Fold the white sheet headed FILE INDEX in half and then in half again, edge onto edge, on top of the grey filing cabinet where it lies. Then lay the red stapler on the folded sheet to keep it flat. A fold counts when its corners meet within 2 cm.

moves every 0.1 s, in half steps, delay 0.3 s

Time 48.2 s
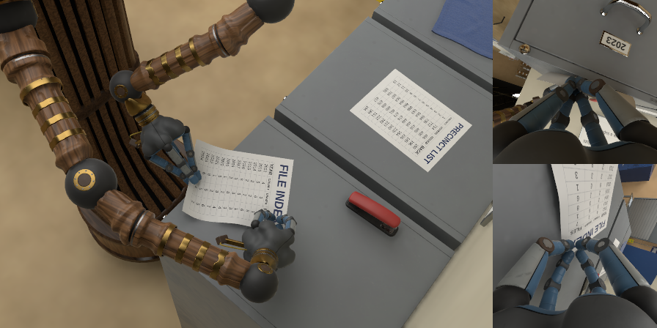C562 R530839381519566573579446528011t500485679i515500679m500516679r485500679e426781381 L476838413556560443485575564000t500511682i509501683m498491683r489500684e522744481

L535462502506500562500
L533460498507500565500
Rr482496506 L532462495508502568500
L537462496508502568500e566538624
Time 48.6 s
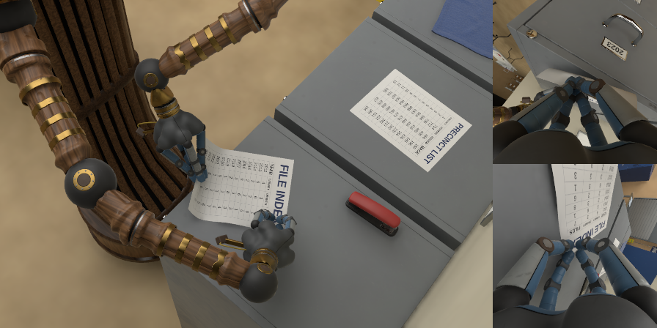C562 R530839381519566573580446528012t500484679i515500679m500516679r484500679e426781381 L481832412533578447461563567000t500510681i509501683m498491683r489500684e537738497

Rt500488505 L542464495506500567500e551558607
L548468493505500568500e540580594
Rt500488505 L552472494506500569500e527606574
Rr482496507 L555476494506500569500e513630552
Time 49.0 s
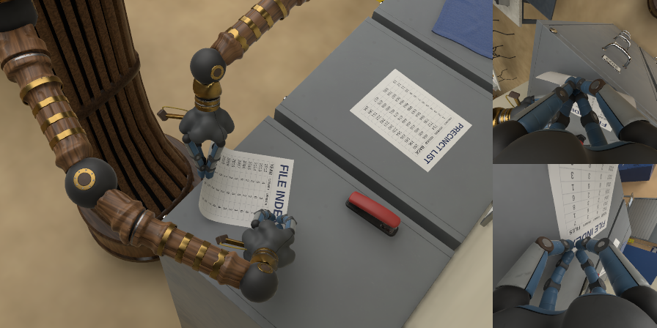C562 R530839381519566573580446528012t500484678i515500679m500516679r484500679e426781381 L487825412492588452437533571000t500510681i509501683m498490683r489499684e553741523

Rt500489505 L556482492506500569500e499638533
L558490493506500567500e486638514
L560496492506500567500e474628495
Rt500490505 L565504493508500568500e467612478
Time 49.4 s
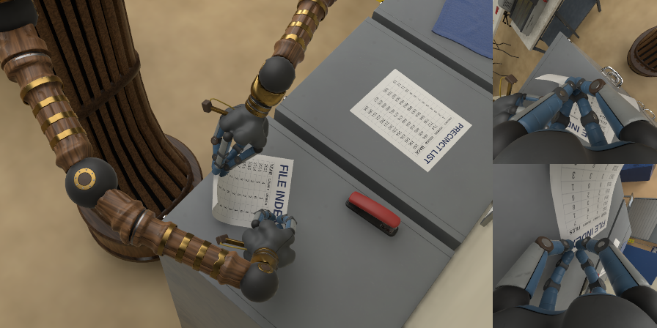C562 R530839381519566572580447528012t500484678i515500679m500516679r484500678e426781381 L497818410450576457430494571000t500510681i509500683m498490683r489499684e559760540

L570514492508500568500i460500474e461596462
L572524490506500559500
L569534491505500549500
Rr482496508 L565540493505500539500
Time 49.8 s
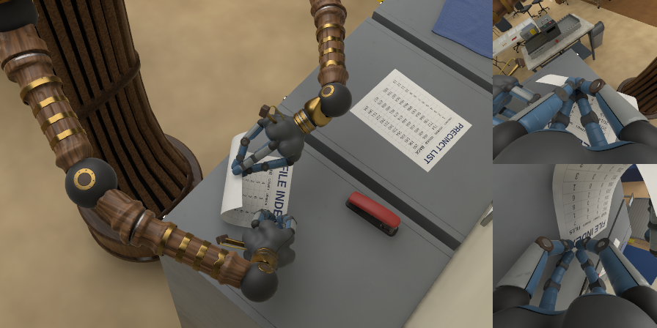C562 R530839381519566572580447528012t500484678i515500679m500516679r484500678e426781381 L510817408420545461442457569000t500509681i509500683m497490684r489499684e555786541

Rt500491505 L557544495507498512500
L547546495512496479500
Rt500491505 L536536497517496456500
L523526498525496445500
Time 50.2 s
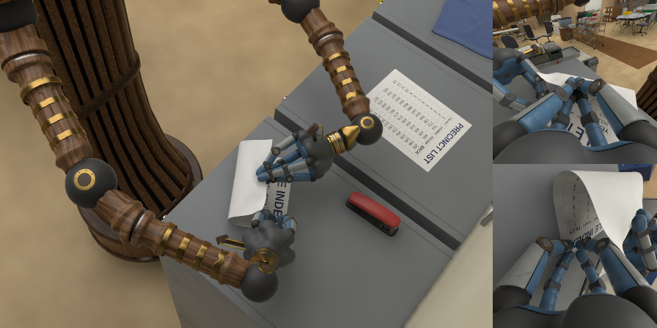C562 R530839381519566573580447528012t500484678i515500679m500516679r484500679e426781381 L525824406409519462459437567000t500509681i509500683m497490684r488499684e547799530

L516526498527494446500
L516532498525494452500
L513526499516496470500e506450484
Rr482495506 L504508501506498487500e501476488
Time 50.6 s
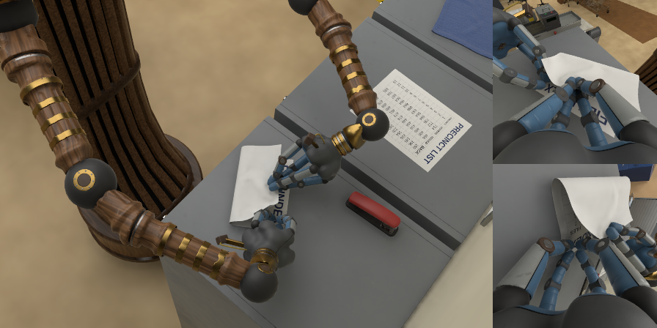C562 R530839381519566573580447528011t500485679i515500679m500516679r484501679e425781381 L532833405422552465438445557000t500510681i509501683m497490683r488500684e550789528

hold
Rt500491504 L501500503
hold
Rr482494507 L502500501
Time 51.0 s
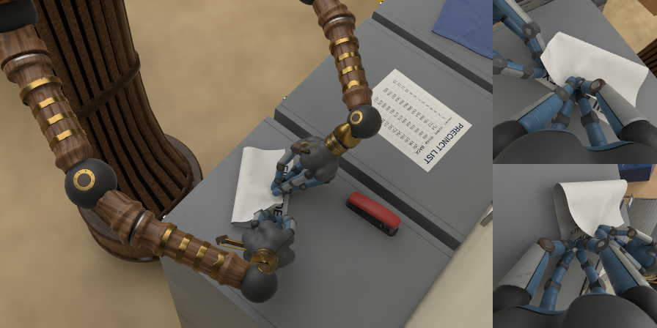C562 R530839381519566573580446528011t500485679i515500679m500516679r484501679e426781381 L534838405434569469427453550000t500510681i509501683m497491683r488500684e553778528

Rt500490504 L510500499501500503500
L517500500502500504500
L517504500502500504500
Rt500491504 L510506499
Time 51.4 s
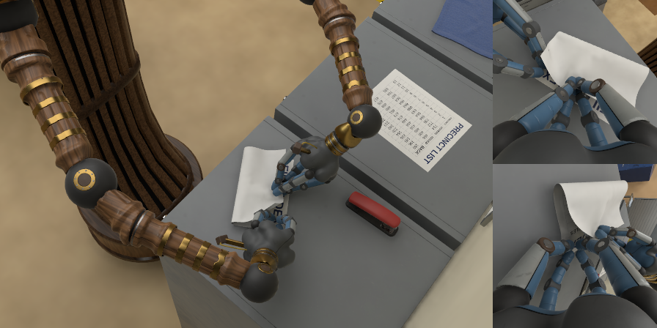C562 R530839381519566573580447528011t500485679i515500679m500516679r484501679e426781381 L535838405434568469427453550000t500510681i509501683m497491683r488500684e553778528

L503510502
Rr482494506 L501508503
L501508503
hold
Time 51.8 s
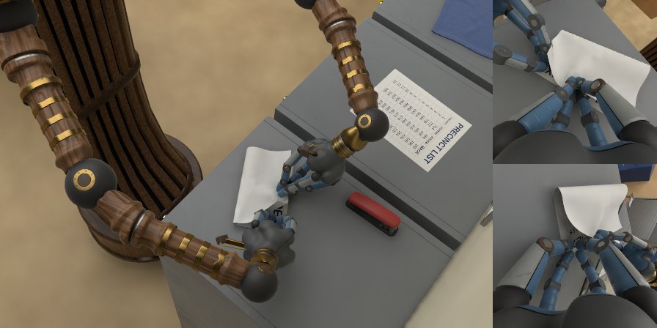C562 R530839381519566573580447528011t500485679i515500679m500516679r484500679e425781381 L538839404432567470429450550000t500510681i509501683m497491683r488500684e552779525

hold
R498508506t500491504 L501510503
R498504506
R499500504r483494507
R497496501t500493503
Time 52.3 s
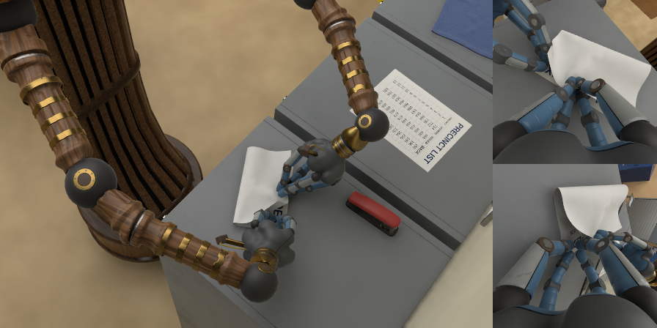C562 R530839381519566572580446528011t500485679i515500679m500516679r484500679e426781381 L538839404432567470429450550000t500510681i509501683m497491683r489501684e552779524

R494498491t500495502r486495506
R491498477t500498500r489496504
R487496465t500500499r491496503
R486494457t500504499r493496502
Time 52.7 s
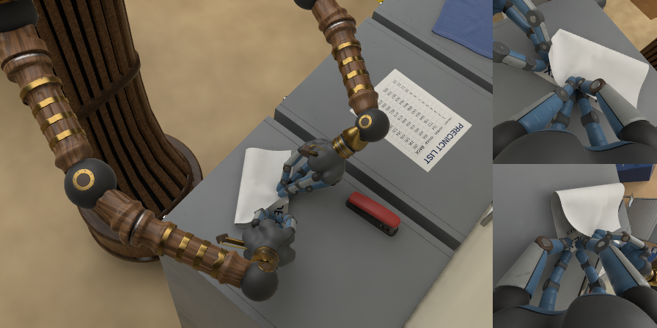C562 R530838381519566572580447529017t500479681i515500679m500516679r479498681e425781381 L538839404432567470429450550000t500510681i509502683m497491683r489501684e552779524

R486490452t500506498r496497501
R487490465r499498500
R491494489r503501499
R493496503r509504497
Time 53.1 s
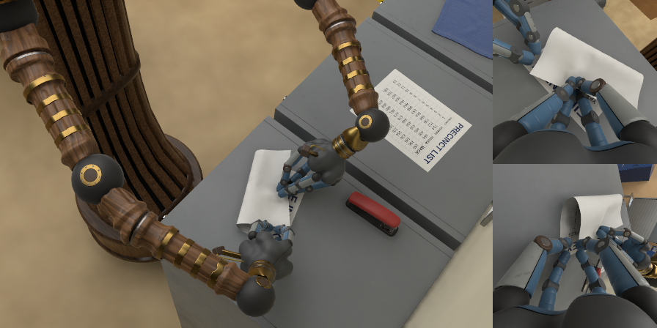C562 R528837371519566573580447528016t500480680i515500679m500516679r474497683e429778382 L538839404432567470429450550000t500510681i509502683m497491683r489501684e552779525

R493496507r510504496
hold
hold
R494498508500504500500t500498500i503500500m500502500r499500499 L499504502
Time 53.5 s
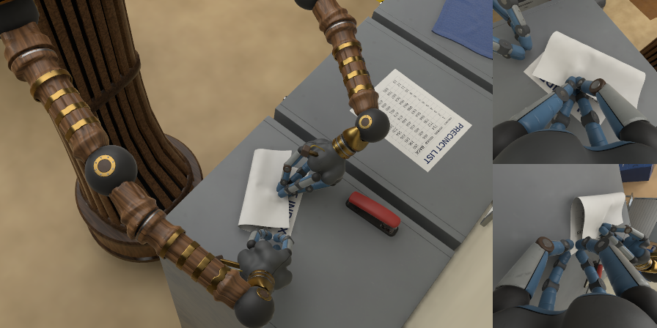C562 R527836367518566573580447528013t500484679i515500679m500516679r479498682e436775386 L538839404432567470429450550000t500510681i509502683m497491683r489501684e552779525

R496496507497506501500t500493500i508500500m500508500r493500500 L499498502
R495496504497508501500t500489500i511500500m500511500r489500500 L499496502496502502500
R494496506498508499500t500492500 L500496500493504507500
R496496507498508499500 L500498500491504511500t500479488i468499482m503533481r535500481
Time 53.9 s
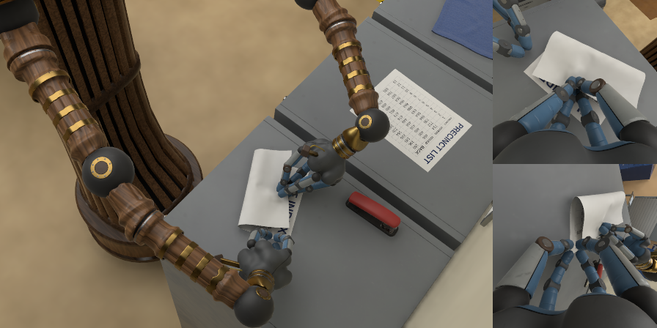C562 R527836367519567572581447527015t500482679i517500679m500517679r483500679e435775385 L538839404432567470429450549000t500510681i509502683m497491683r488501684e552779525

R497496505497508501500 L499496502491504511500t500485492i477499488m503524488r526500487
R497496505499508502500e508492503 L500496500492504512500
R498496506500506500500 L498498499492504512500
R499496502498506499500 L499498497491504511500
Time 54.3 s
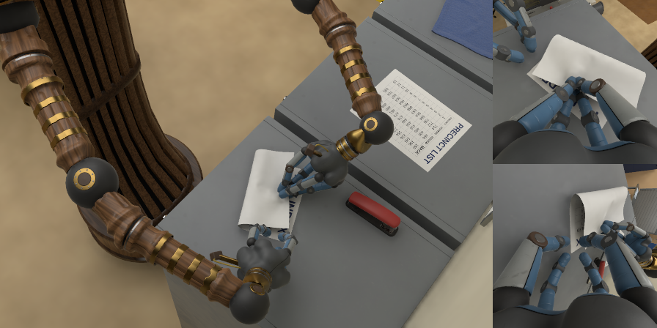C562 R528836367523568569582448524034t500473679i526500679m500526679r473500679e426777380 L539838403427561468433449554000t500510681i509501683m497491683r488500684e551782524

R499498502497508501500 L500498500492504509500
L497498501496504507500
hold
hold
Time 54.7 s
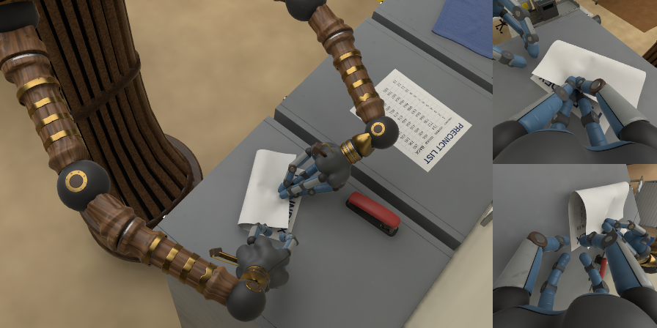C562 R528836366526569567583449520034t500473679i527500679m500527679r473500679e422777378 L539837402422553467439447559001t500511681i509501683m498490683r488500684e548785520

hold
hold
hold
R497498508 L497498505
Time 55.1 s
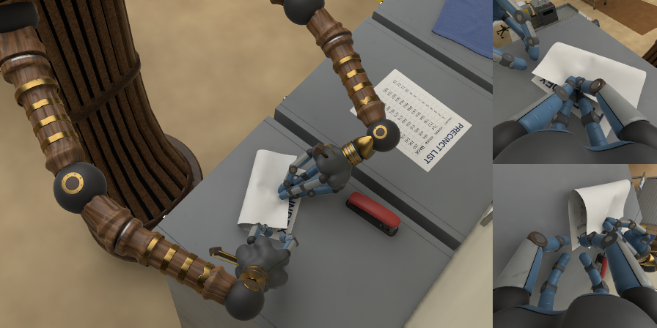C562 R528836366527569567584449519034t500473679i527500679m500527679r473500679e421777377 L539837402420551468441446561001t500511681i509501683m498490683r488500684e547786518

R499496509 L496498507
R497496508
hold
hold
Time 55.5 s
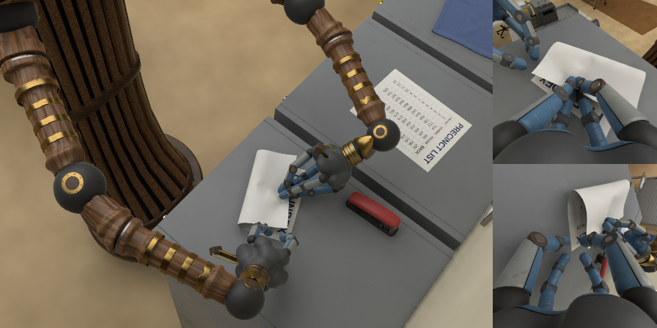C562 R528836367527569567584449519034t500473679i527500679m500527679r473500679e420777377 L539837402420551468441446561001t500511681i509501683m498490683r488500684e547786518

hold
R482492512t500496500i504500500m500504500r496500500
R472486517500498500500t500490500i510500500m500510500r491500500
R477488513t500486500i515500500m500515500r486500500
R491492511501496498500t500484500i517500500m500517500r483500500
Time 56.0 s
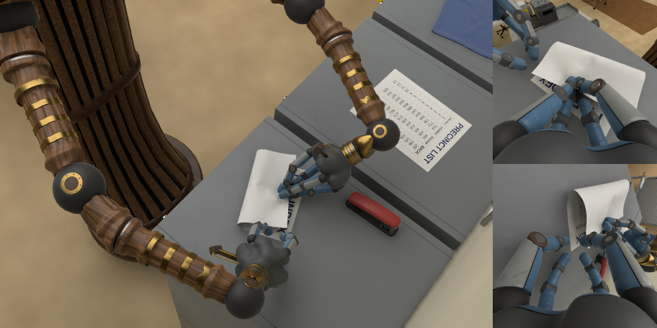C562 R528835367527569567584449519034t500473679i527500679m500527679r473500679e420777377 L538837402420551468441446561001t500511681i509501683m498490683r488500684e547786519

R499496512
R504498515500496500500
R504498519t500498500
R503498524500498500500
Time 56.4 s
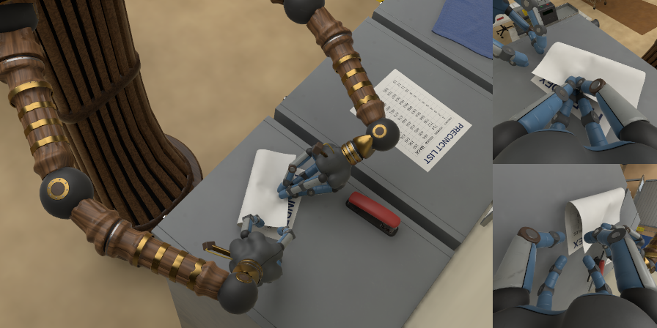C562 R524833369526569567583449520063t500458679i541500679m500541679r459500679e414778375 L538837402420551468441446561001t500511681i509501683m498490683r488500684e547786519

R504498527500498500500
R504498529500498500500
R506500531500498500500e523496508
R508502532500498500500
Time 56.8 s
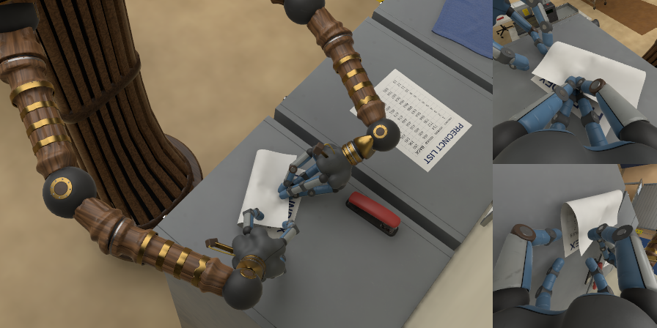C562 R526834372525569568583449522075t500452679i547500679m500547679r452500679e415779375 L539837402420551468441446561001t500511681i509501683m498490683r488500684e547786519

R507504529
R505508525
R502508516
R500508507
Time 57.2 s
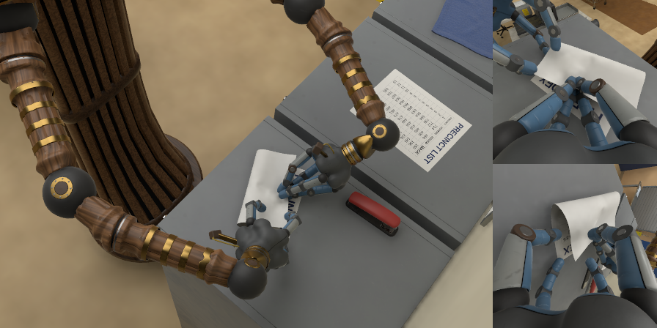C562 R527834378524569568583449523075t500452679i547500679m500547679r452500679e415779375 L538837402420551468441446561001t500511681i509501683m498490683r488500684e547786519

R498508506
R499510504t500497501
R499510504
R501508506500498500500t500495502
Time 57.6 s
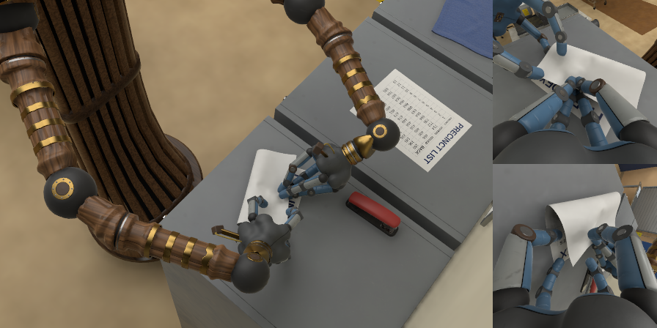C562 R528835381523569568583449523073t500454678i547500679m500547679r453500679e415780375 L538837402420551468441446561001t500511681i509501683m498490683r488500684e547786519

R500508507498494499500t500494502
R499508509499490497500t500493502r497497501
R495508511501488498500t500492502
R494508513500486500500 L498498503
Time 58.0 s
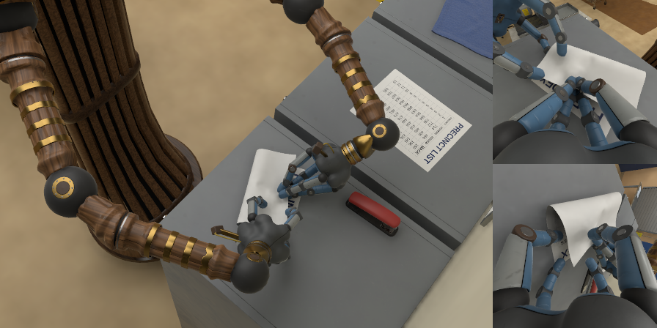C562 R528836381523569568583449524072t500456678i547500679m500547679r454502678e416780376 L538837403420551468441446561001t500511681i509501683m498490683r488500684e547786518

R493508514500484500500t500490503r496497502
R492508516501482498500t500489503
R490508515502484501500t500488504r495497502
R491508513502488501500t500488504
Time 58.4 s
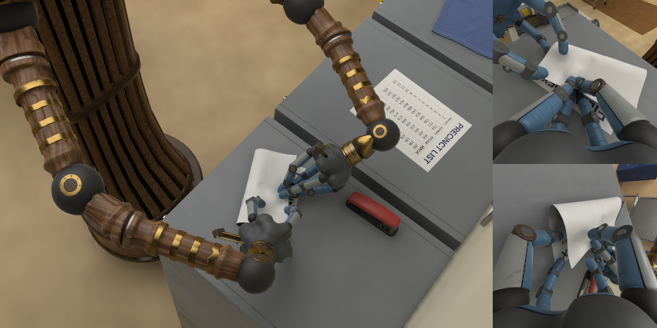C562 R528836382517570570580449531071t500457677i547500679m500547679r454501678e420779377 L538837402420551468441446561001t500511681i509501683m498490683r488500684e547786518

Rt500487503r495496501
Rt500487503r495497501
Rt500487503r495497501
R493510507t500486503
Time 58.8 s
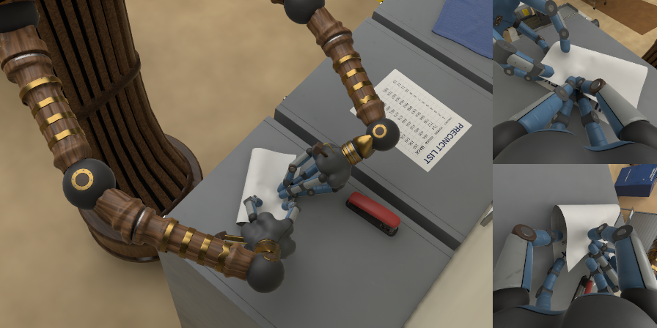C562 R527836383510570571576449540072t500455678i547500679m500547679r453500679e425778380 L538837403420551468441446561001t500511681i509501683m498490683r488500684e547786519

hold
R493512507501500503500t500486504 L499498502
Rt500486504r495498501 L499498502500502500500
R491512506502496504500t500485504 L499500502
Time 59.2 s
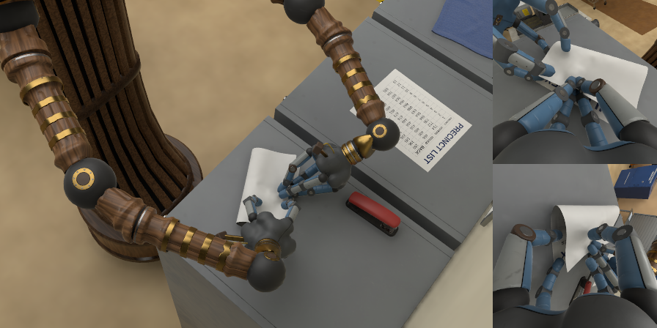C562 R527835383509570571576448540074t500454678i547500679m500547679r452500679e425778380 L538837403420551468441446561001t500511681i509501683m498490683r488500684e547786519

R489512505503494502500 L499500502500504500500
R491512503502492501500t500485503 L499500502
R489512502502492501500 L497498501500502500500
Rt500484503
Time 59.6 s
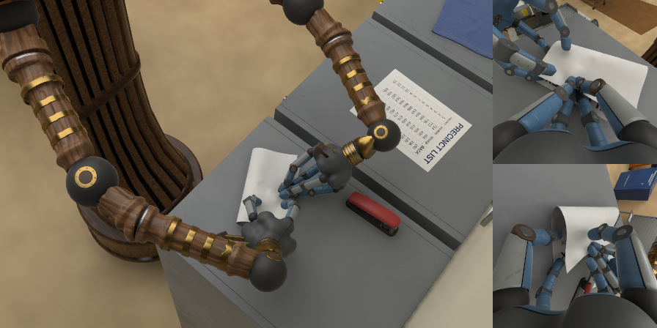C562 R526835384507570571575449542074t500454679i547500679m500547679r452500679e427777380 L539838403420551469442446561001t500511681i510501683m498490683r488500684e546786517

hold
R491506503
R491502503t500484503r496496501
R493498503
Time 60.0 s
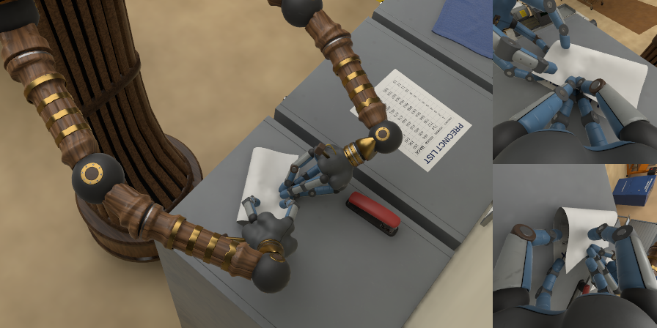C562 R526835384505569572574449544074t500454678i547500679m500547679r452501679e429777382 L539837402419551470443446562001t500511681i510501683m498490683r488500684e545785515

R493496503r498497501 L496498502
R493496503t500490502r500499501
R493498500t500503499i495500498m500494498r506502498
R489500491500502500500t500512497i488500497m500487496r515503496
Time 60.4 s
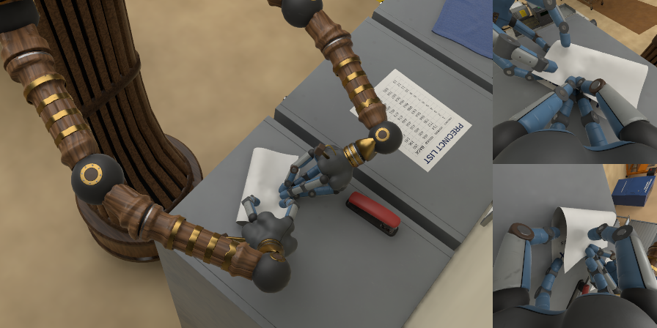C562 R526834384504569572574449544080t500448680i547500679m500547679r449497680e429777382 L539838402419551470443446562001t500511681i510501683m498490683r488500684e545785515

R484498477500506500500t500518495i482500494m500481494r520503493e510490507
R473492458498514499500t500502500i505500502m500506502r497501501e491488489
R465488445498518499500 L495498504
R473492465500512500500
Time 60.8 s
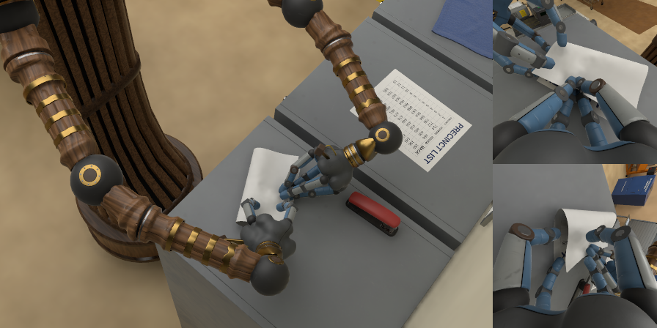C562 R525834381505569572575450543066t500454678i540500677m500539676r458499677e429777381 L539838402419551470443446562001t500511681i510501683m498490683r488500684e545785515

R488496492r496500501
hold
hold
hold
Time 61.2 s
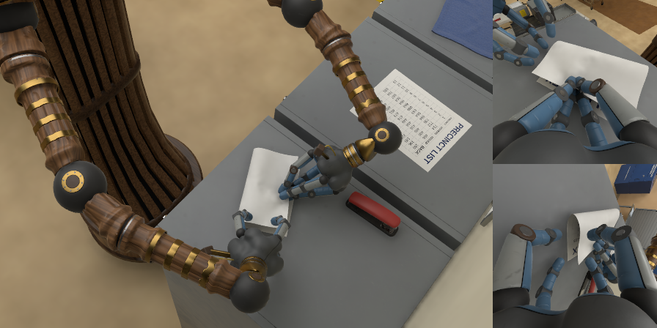C562 R520833372512569571578450536074t500453679i546500679m500547679r453500679e421775377 L539837402419551470443446562001t500511681i510501683m498490683r488500684e545785515

hold
hold
R485484504491502496500t500502500i497500500m500497500r502500500 L497498505501500498500
R476470503481506492500t500508500i492500500m500491500r508500500
